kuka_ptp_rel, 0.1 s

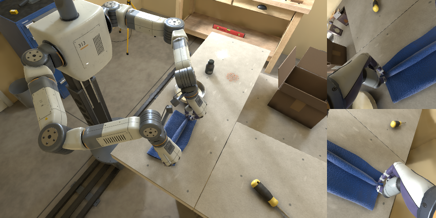R joints 75 34 -64 77 -119 86 -144, 662 -205 1102, -25 -1 -97, 97 2 -25, 1, tips 14 32 124, 17 51 125, 6 44 67, -10 42 58, -22 40 54. L joints 89 11 -87 66 -111 81 -122, 658 5 1101, -26 0 -97, -97 -3 26, 1, tips 15 -31 125, 17 -49 125, 6 -44 67, -10 -41 58, -21 -40 54. Torso joints 811. Base. Camera 828 -480 1853, -32 50 -81, 85 53 -1

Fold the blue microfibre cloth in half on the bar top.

R: GRIP(14.3)
R: SET_index({index_x -0.2, index_y 2.7, index_z -0.6})
R: SET_middle({middle_x 0.0, middle_y -1.7, middle_z 2.3})
L: GRIP(14.4)
L: SET_index({index_x -0.7, index_y -6.5, index_z -0.4})
L: SET_middle({middle_x 0.0, middle_y 1.0, middle_z 1.5})
L: SET_little({little_x 0.5, little_y 1.0, little_z 0.1})
